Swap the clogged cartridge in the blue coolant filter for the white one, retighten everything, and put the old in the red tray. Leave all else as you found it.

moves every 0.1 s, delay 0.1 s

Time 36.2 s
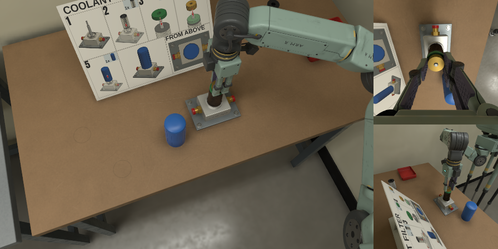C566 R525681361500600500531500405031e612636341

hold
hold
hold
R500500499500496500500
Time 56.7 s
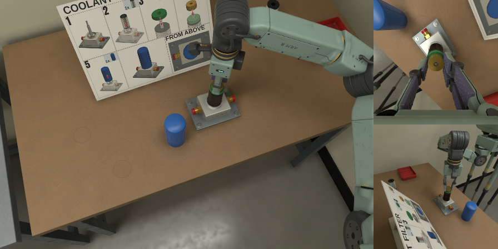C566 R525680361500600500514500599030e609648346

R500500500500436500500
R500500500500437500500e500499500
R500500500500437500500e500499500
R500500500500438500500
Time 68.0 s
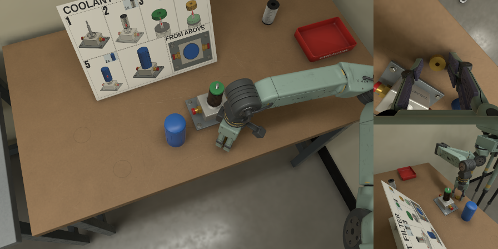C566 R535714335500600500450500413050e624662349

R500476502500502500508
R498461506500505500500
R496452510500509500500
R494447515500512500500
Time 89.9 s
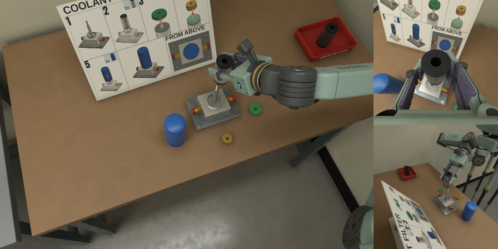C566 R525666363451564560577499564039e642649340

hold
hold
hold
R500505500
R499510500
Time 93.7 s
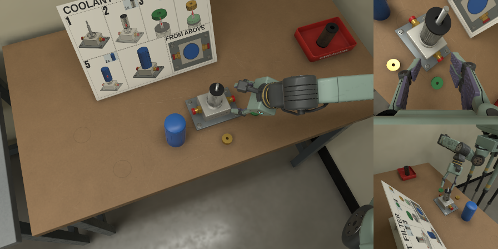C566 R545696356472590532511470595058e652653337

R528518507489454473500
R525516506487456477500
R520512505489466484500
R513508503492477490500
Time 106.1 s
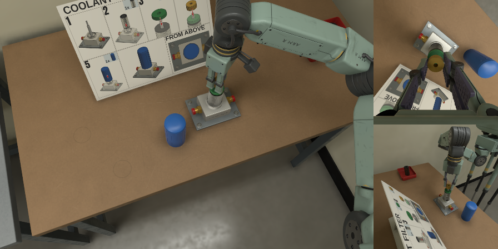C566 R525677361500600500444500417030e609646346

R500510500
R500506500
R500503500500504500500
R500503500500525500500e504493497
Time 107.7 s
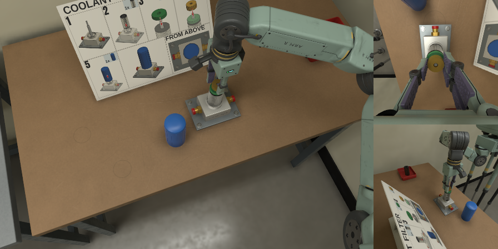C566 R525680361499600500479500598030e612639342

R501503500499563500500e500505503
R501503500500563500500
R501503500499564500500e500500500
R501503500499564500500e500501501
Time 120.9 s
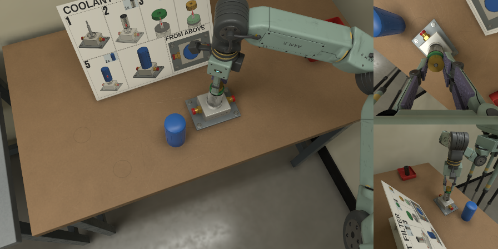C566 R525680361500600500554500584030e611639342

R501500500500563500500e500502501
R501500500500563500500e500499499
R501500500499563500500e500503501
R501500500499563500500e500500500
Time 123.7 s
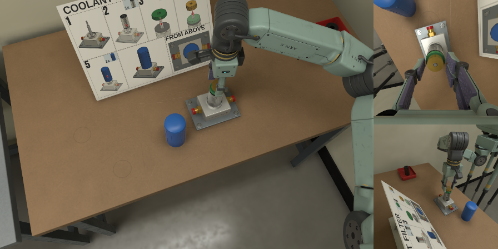C566 R525681361500600500470500595042e610648346

R500499500500437500500e500497499
R500501500500436500500e500497499
R500500500500437500500
R500500500500437500500e500500500
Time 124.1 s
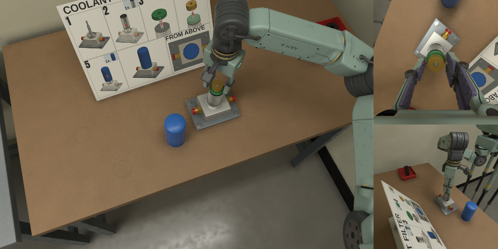C566 R525680361500600500411500546042e610648346

R500500500500437500500
R500500500500438500500e499500500
R499500500500437500500e500497499
R500500500500442500460
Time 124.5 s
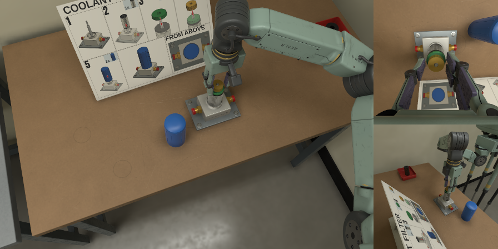C566 R525680361500600500414500449042e610648346

R500499500500463500460
R500500500500484500460
hold
hold
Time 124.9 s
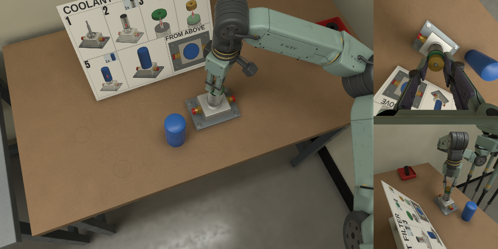C566 R525680361500600500445500417031e609649347

hold
hold
hold
R500501500500505500500
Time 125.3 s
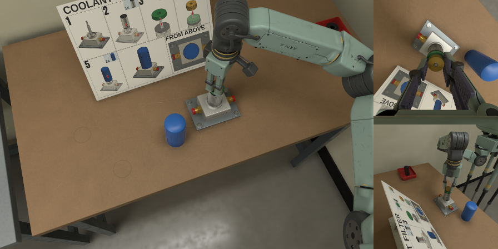C566 R525680361500600500445500417030e609649347

R500501500500525500500
R500501500500548500500
R500501500500560500500
R500501500500563500500
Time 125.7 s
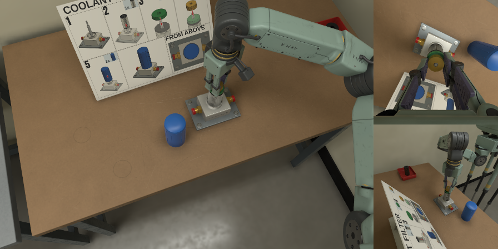C566 R525680361500600500414500449030e610646346

R500501500500563500500e504482492
R500501500500563500500
R500501500500563500500e502488494
R500501500500562500500e499497499
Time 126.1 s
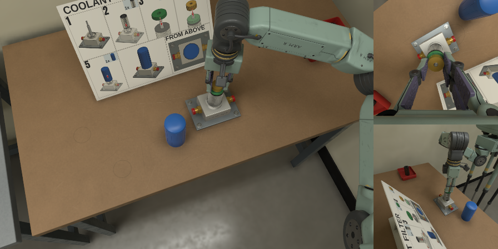C566 R525680361500600500403500525030e611640343

R500501500500563500500
R500501501500562500500e500500500
R500501501500563500500e500500500
R500501501500563500500e499504502
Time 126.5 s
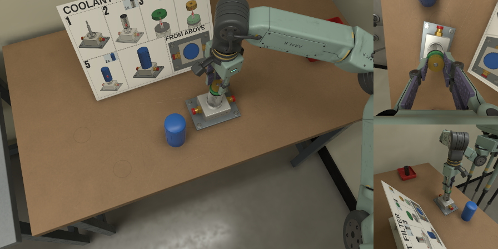C566 R525680361500600500458500591030e612639342

R500501501500563500500
R500501501499564500500e500503501
R500501501500563500500
R501501501500562500500e500503502
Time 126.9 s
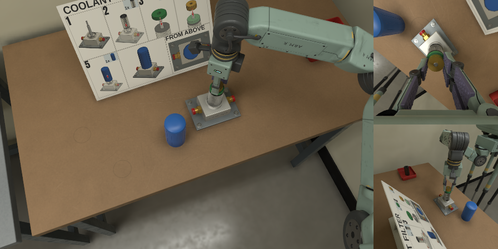C566 R525680361500600500555500584030e611638342

R501501501500563500500
R501501501500562500500e500504502
R501501500500563500500e500501501
R501501500500564500500e500504502
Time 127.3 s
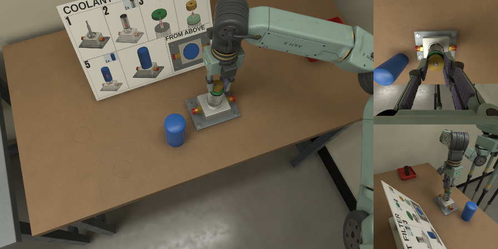C566 R525680361500600500600500509030e611639342

R501501500500563500500e501499500
R501501500500562500500e500504502
R501501500500563500500
R501501500500559500500e501493496
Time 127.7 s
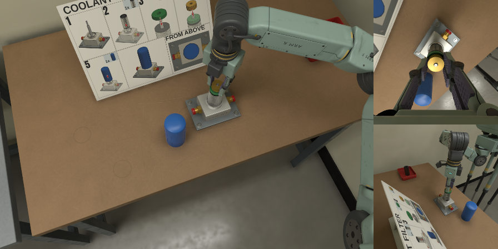C566 R525680361500600500577500436030e611639342

R501501500500537500500
R501501500500515500500
hold
hold
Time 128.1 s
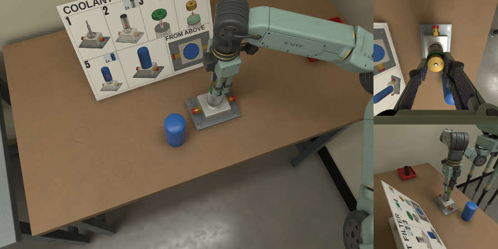C566 R525681361500600500531500405030e612637341

R501501500500500500515
R501501500500500500512
hold
hold
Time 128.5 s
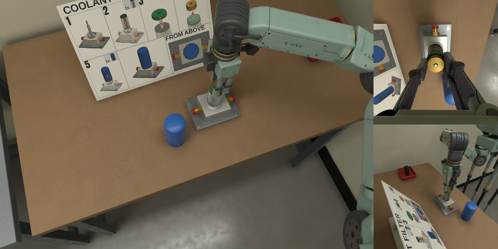C566 R525681361500600500531500405037e612637341

R499499500500495500500
R499499500500475500500
R500500500500452500500
R500501500500440500500
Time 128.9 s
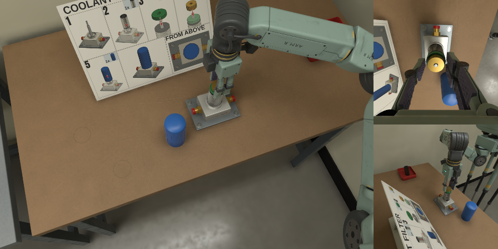C566 R525681361500600500552500414042e612639343

R500500500500438500500
R500500500500438500500
R500500500500436500500
R500500500500438500500e495517507
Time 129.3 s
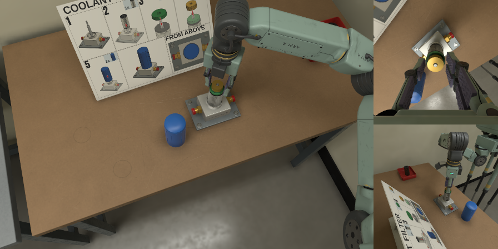C566 R525681361500600500599500487042e610645345

R500500500500437500500e496513505
R500501500500438500500e500502501
R500500500501438500500
R500500500501437500500e501497499
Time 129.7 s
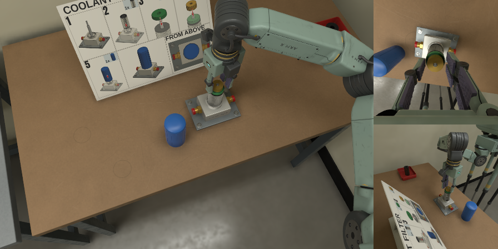C566 R525681361500600500572500569042e610648347

R499500500500438500500e500499499
R500500500500437500500
R500500500500438500500e501498499
R500500500500438500500
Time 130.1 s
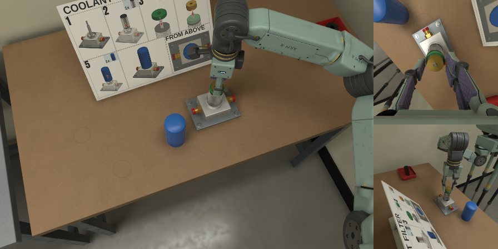C566 R525681361500600500491500600042e610649346

R500500500500438500500e499501501
R500500500500437500500e500499500
R500500500500437500500
R500500499500438500500e500498499
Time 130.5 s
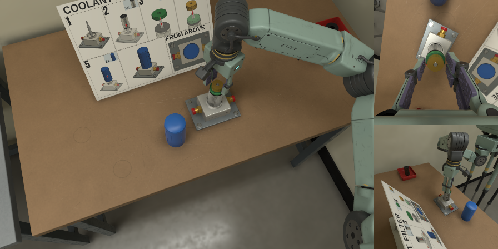C566 R525681361500600500417500555042e610649347

R500500500500438500500e500498499
R500500500500437500500
R500500500500436500500e499499500
R500501500500438500500
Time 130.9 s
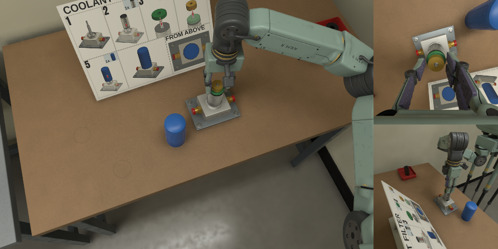C566 R525681361499600500405499469042e609649347

R501500500500442500460
R500500500500461500460
R500500501500484500460
hold
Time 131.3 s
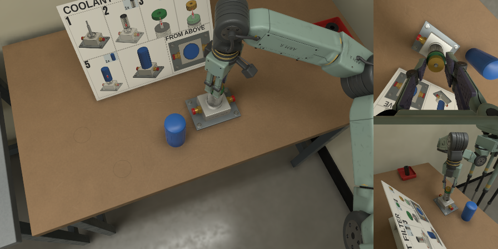C566 R525681361500600499443500418035e609651347

hold
hold
hold
hold
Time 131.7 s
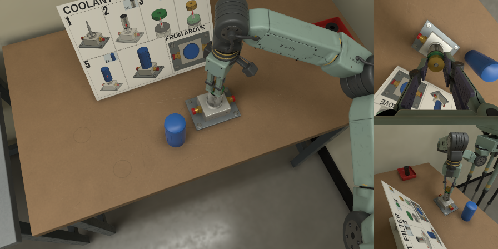C566 R525681361500600499445499417030e609651347

hold
hold
R500500500501525500500
R500500500500550500500e504486495
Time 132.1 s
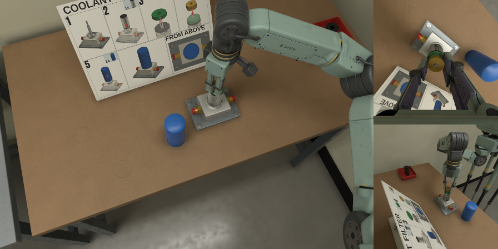C566 R525681361500600499445499417030e609651347

R500500500500563500500
R500500500500563499500
R500500500500564499500
R500500500500562499500
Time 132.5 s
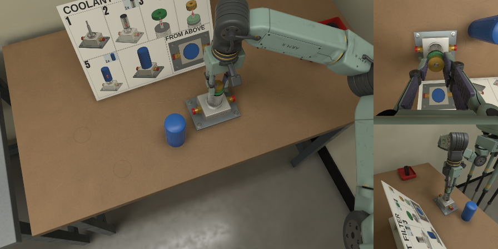C566 R525681361500600500400500491030e611644345

R500500501500563499500
R500500501500563499500e501490495
R500500501500563499500e500494497
R500499501500562499500e500496498
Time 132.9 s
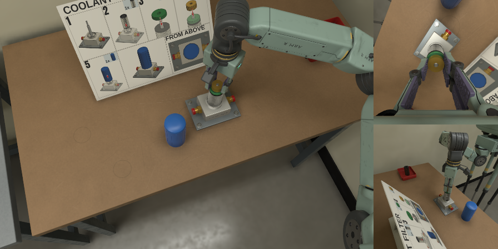C566 R525681361499600500424500565030e612640343

R500499501500563499500e499499500
R500499501500563499500e498500500
R500499501500563500500e499502501
R501499501500563500500e500500500
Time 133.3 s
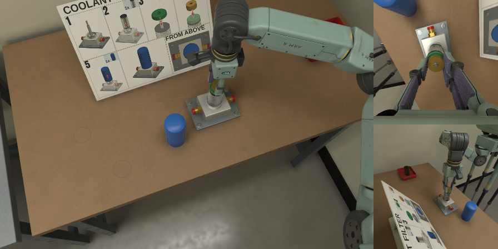C566 R525681360500600500502500600030e612639342

R501499501500563500500e500500500
R501499501500562500500e500500500
R501499501500563500500e500502501
R501499500500563500500
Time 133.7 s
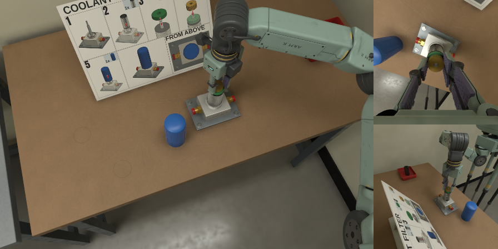C566 R525681361500600500586500551030e611639343

R501499500500562500500e500500500
R501499500500563500500
R501499500500563500500e500504502
R500499500500562500500
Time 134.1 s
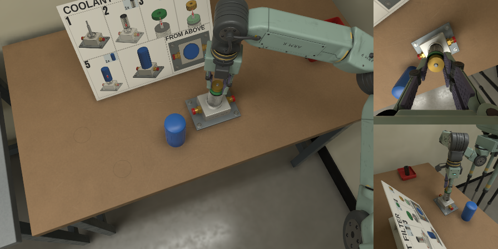C566 R525681361500600500597500476030e612638342

R500500500499555500500e499500500
R501500500499546500500e500503501
R501500500500535500500
R500500500500527500500
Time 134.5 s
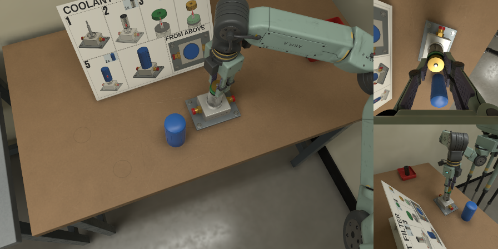C566 R525681361500600500548500413031e612639342

R501500500500523499500
R501500500500520500500
R501500500500513500500e500499500
hold
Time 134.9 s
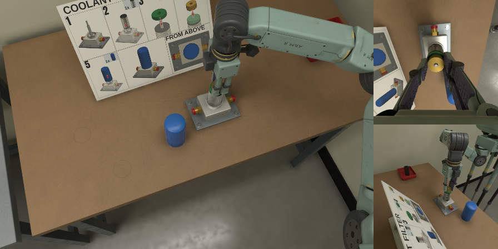C566 R525681361500600500522500402030e612637341

hold
hold
R500500500500501500514
R500500500500501500512
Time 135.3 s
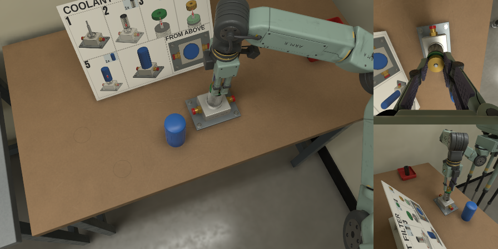C566 R525681361500600500518500402030e612637342

hold
hold
hold
hold
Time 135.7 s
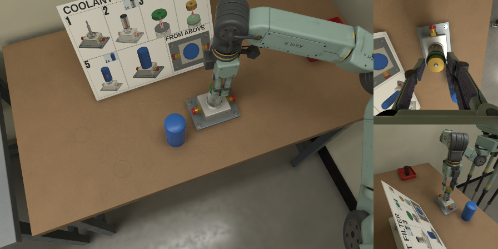C566 R525681361500600500517500401042e612637342

R500493500500499500538
R500482499
R496478496500488500500
R490484492500469500500
R485493488500453499500
